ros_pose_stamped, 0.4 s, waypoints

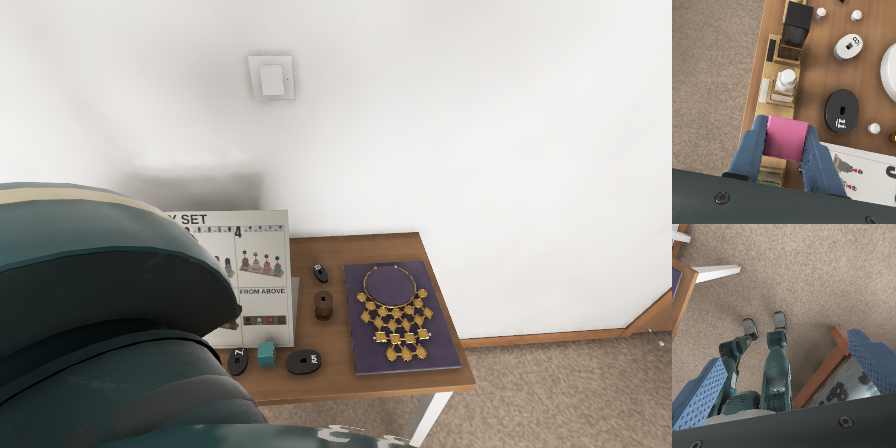R 373 -242 463, 0 0 -100, 0 -100 0, 110. L -53 609 147, -35 36 -86, 72 69 0, 30. Base. Head 42 42. Camera 91 56 670, 55 50 -67, 67 -74 0
right_pose: {position: {x: 0.3730, y: -0.2421, z: 0.4629}, orientation: {x: -1.000, y: 0.000, z: 0.000, w: 0.000}}
right_gripper: {position: 0.1100}
left_pose: {position: {x: -0.0525, y: 0.6085, z: 0.1474}, orientation: {x: -0.380, y: -0.888, z: -0.101, w: 0.240}}
left_gripper: {position: 0.0296}
base: {forward: 0.0000, left: 0.0000, turn_left: 0.000}
head: {pan: 0.733, tilt: 0.733}

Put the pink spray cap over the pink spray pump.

right_pose: {position: {x: 0.3731, y: -0.2420, z: 0.4628}, orientation: {x: -1.000, y: 0.000, z: 0.000, w: 0.000}}
left_pose: {position: {x: -0.0525, y: 0.6086, z: 0.1277}, orientation: {x: -0.380, y: -0.888, z: -0.101, w: 0.240}}
left_gripper: {position: 0.0002}
base: {forward: 0.0001, left: 0.0000, turn_left: 0.000}
head: {pan: 0.732, tilt: 0.733}
